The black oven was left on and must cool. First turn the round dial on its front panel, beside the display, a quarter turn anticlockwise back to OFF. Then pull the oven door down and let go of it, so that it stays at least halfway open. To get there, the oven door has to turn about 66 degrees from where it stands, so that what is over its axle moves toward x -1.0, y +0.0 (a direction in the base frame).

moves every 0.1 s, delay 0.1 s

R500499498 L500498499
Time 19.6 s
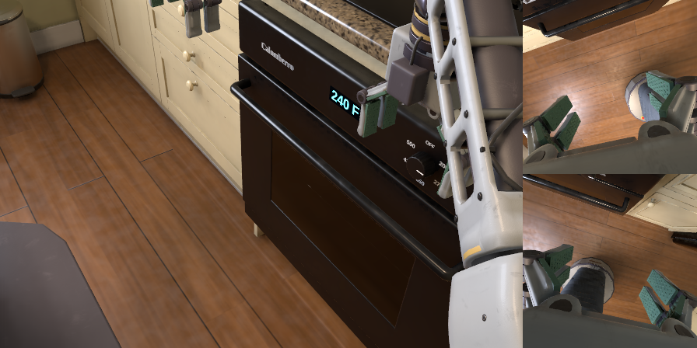C542 R543598363500600500556500417112e534581271 L470594440500600500556500417112e379578439

L502500498501500499500
R500499499 L505502495503501498500e501499500
L512507491506502495500e500495500
L520511487509503492497e499493501
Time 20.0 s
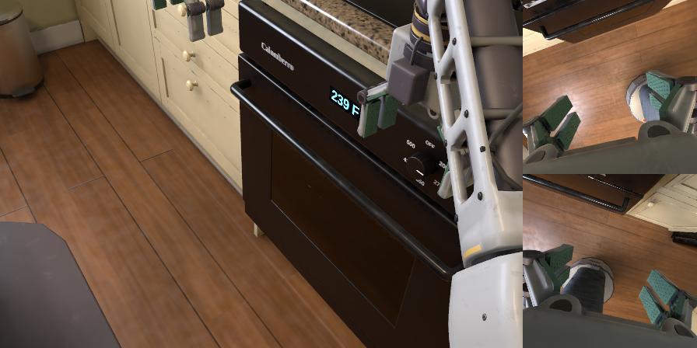C542 R543599363500600500556500417112e534581271 L471595439501600502555501417112e378577439

L526516484511504490500
L529520482512504489493
L532521480513505488500
L532522480514505488488
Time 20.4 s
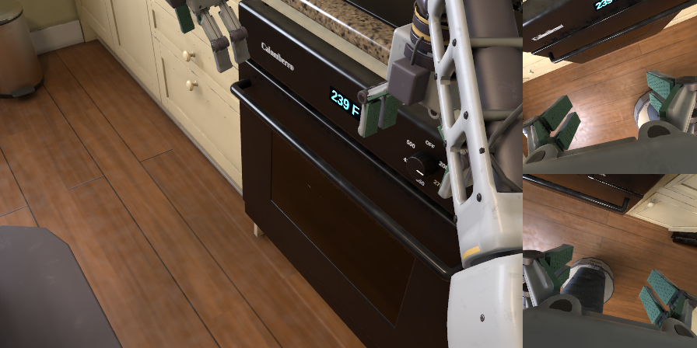C542 R543598363500600500556500417112e534582272 L484603432517597519551508414112e379577439

R499499498 L530522480513505488500
L528521480513505487493
L528522480513505488500
L530521479513504488495
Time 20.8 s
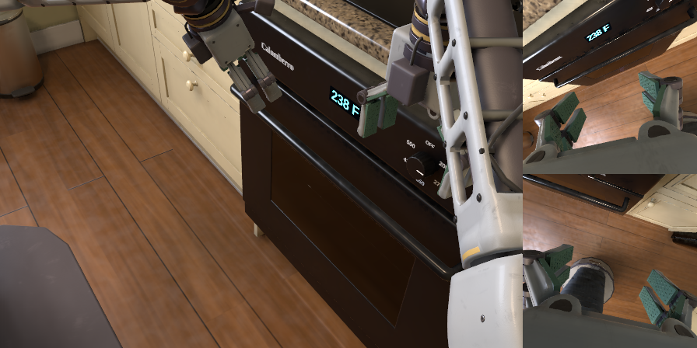C542 R543598363500600500556500417112e534582272 L497613425535587535547516413096e383582439

L531522478514504488500
L530523478514505488494e521515494
L530522478513505488500e521515493
R499498499 L531521479513505487495
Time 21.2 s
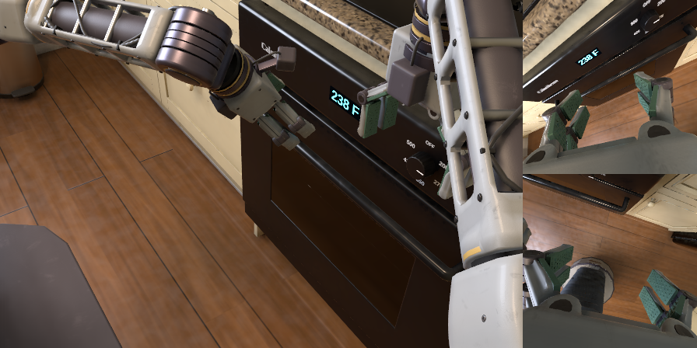C542 R543598363500600500556500417112e534582271 L510623416551571548545526414085e392588437

L530521481514505488500
L530519483514505488496
L530517484513505488500
L530517485513505488497e524517487
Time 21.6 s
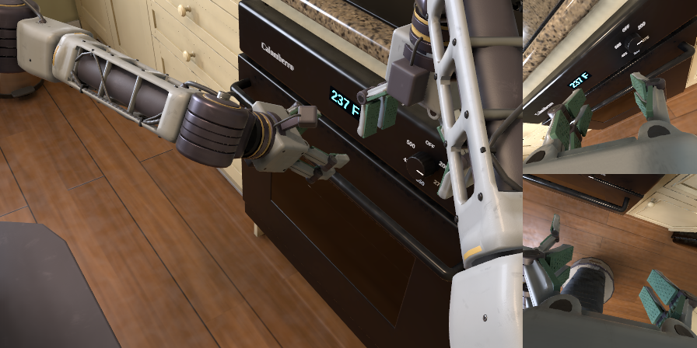C542 R543599363500600500556500417112e534581271 L523632408565551556544535417076e401596433

L530516486514505488500e524516486
L529514487514505488500e523516485
L528513490513505488500
L528513492513505488497
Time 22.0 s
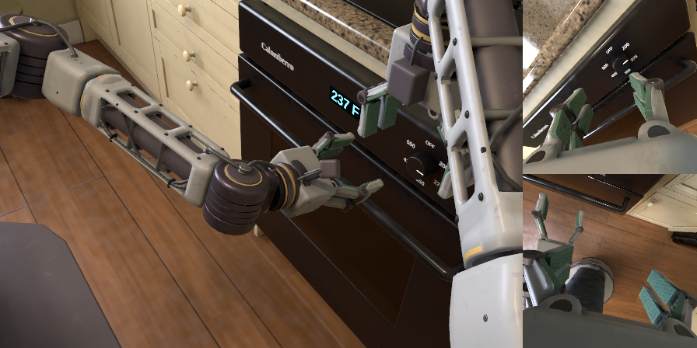C542 R543598363500600500556500417112e534581271 L537639403576527559545543422073e411603427

L524512495513505489500
L520508497512504490500
L515504500508503492500
L509502500505502495500
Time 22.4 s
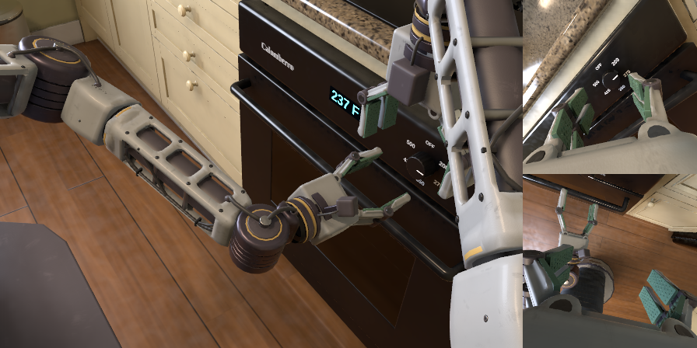C542 R543598363500600500556500417112e534581271 L547643401582505557548549427070e419609421

L504500500503501497500
hold
hold
hold
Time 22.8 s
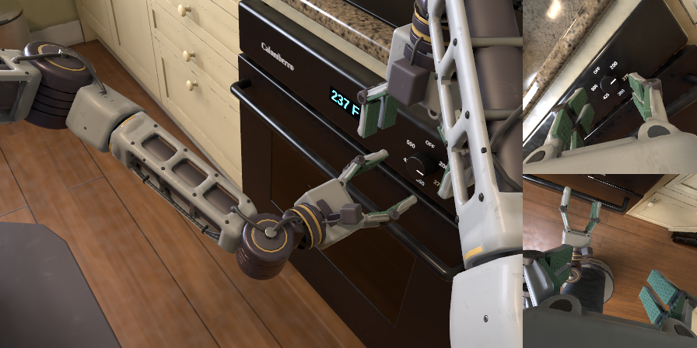C542 R543598363500600500556500417112e534581271 L549644401583500556549550428070e420611419

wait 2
L499497500
hold
L499497500
L499498500e503497500
hold
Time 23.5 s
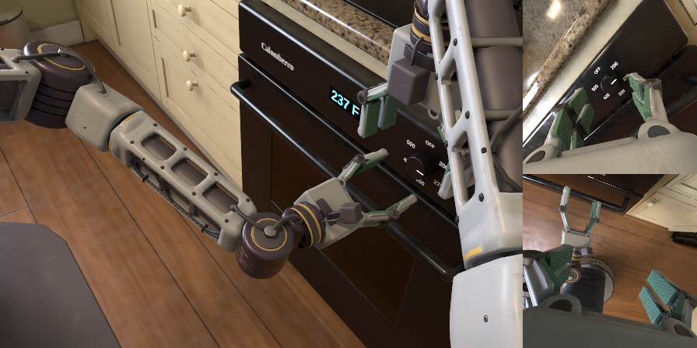C542 R543598363500600500556500417112e534581271 L549644401583500556549550428070e420610419

L502499501500500500493
L511499507
L520498513
L524498515
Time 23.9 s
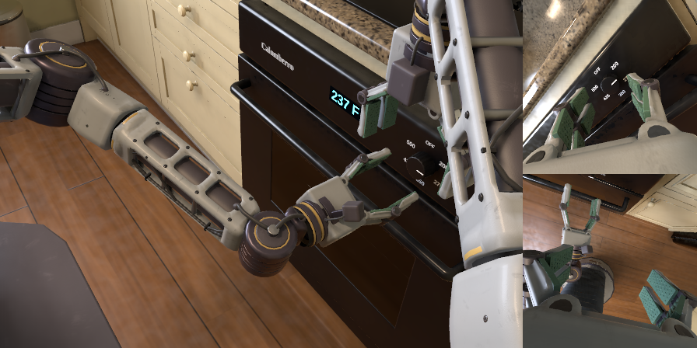C542 R543598363500600500556500417112e534581271 L551644403583500556549550428063e422610419

L522498515e514496493
L516497511
L510497507
L504498502
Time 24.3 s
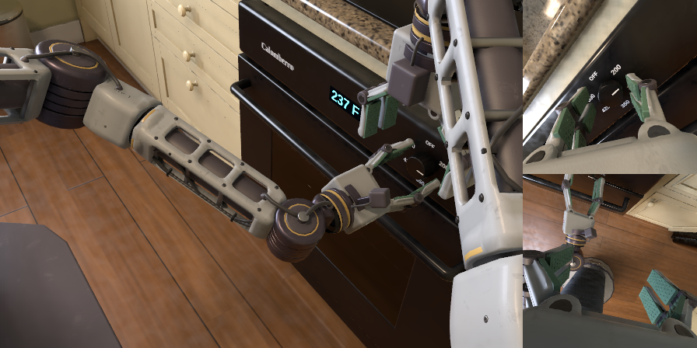C542 R543599363500600500556500417112e534581271 L560644409583500556549550428063e427608416

hold
L499498500
L499498500500500500460
hold
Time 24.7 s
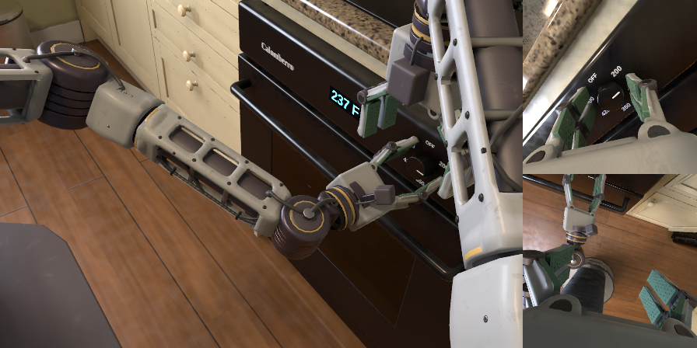C542 R543598363500600500556500417112e534581271 L562644410583500556549550428063e427608416

hold
hold
hold
hold
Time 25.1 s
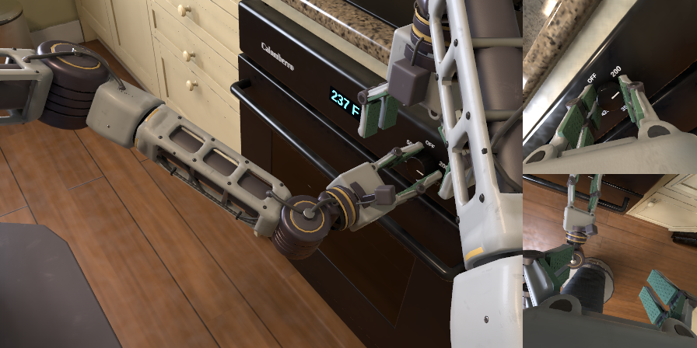C542 R543598363500600500556500417112e534581271 L562644410583500556549550428040e427608416

L499498500498500498500
L499498500488500492500
L498498500477500484500
L498498500468500478500e494515495
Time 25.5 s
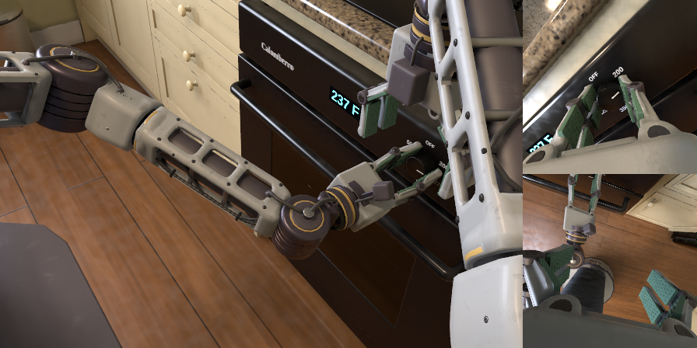C542 R543598363500600500556500417112e534581271 L562644410583500556552536423040e427610415

L498497500464500475500
L498498499462500474500e493518492
L498498499461500473500
L498498499460500473500e494518490
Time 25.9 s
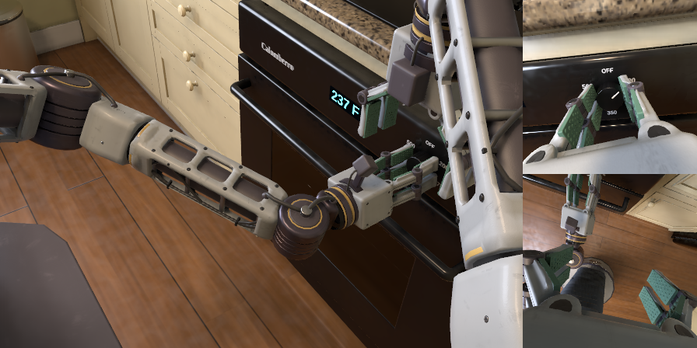C542 R543598363500600500556500417112e534581271 L562644410583500556554472420040e423617413

L498497499460500473500
L498497499464500476500
L498497498470500480500
L498497498480500487500
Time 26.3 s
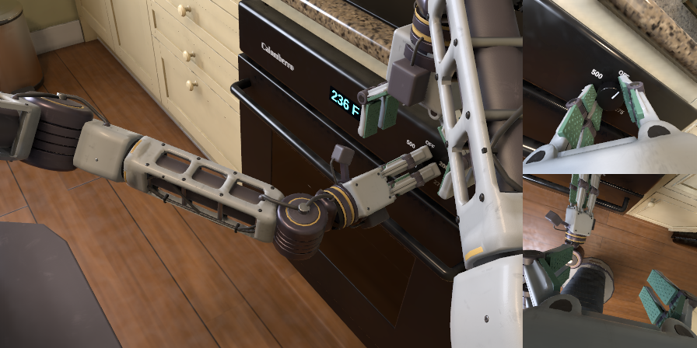C542 R543599363500600500556500417112e534581271 L562644410583500556533419451040e419625409

L498497498491500494500
hold
hold
L498497498498500498522
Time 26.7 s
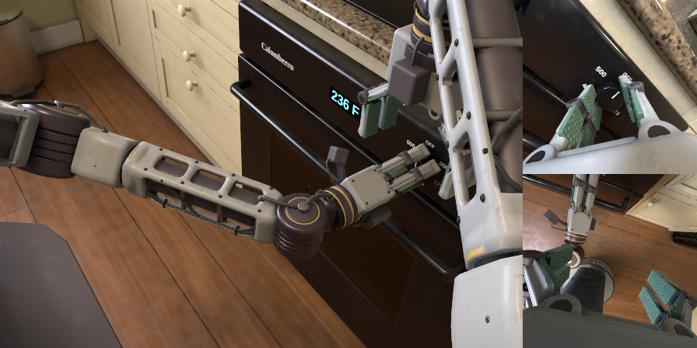C542 R543599363500600500556500417112e534581271 L562644410583500555527412460040e418627408

hold
hold
hold
L499499498
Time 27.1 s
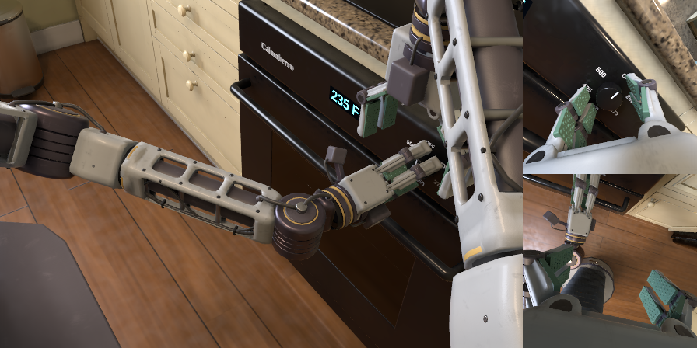C542 R543598363500600500556500417112e534581271 L561644410583500555526411462062e418628408

L493498495
L485498491499500500500
L477500490496502500500
L471503493492504501503
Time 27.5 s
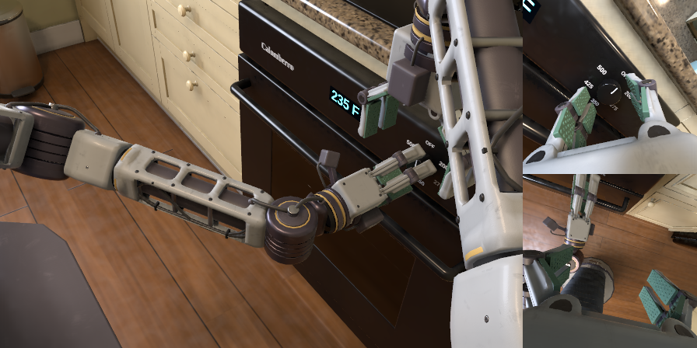C542 R543598363500600500556500417112e534581271 L557644407584501555525411463062e416629408

L466509501488506502503e462508511
L463513509486507502503e452513507
L462516517485507501494e447514503
L463517523486507501500e447512500
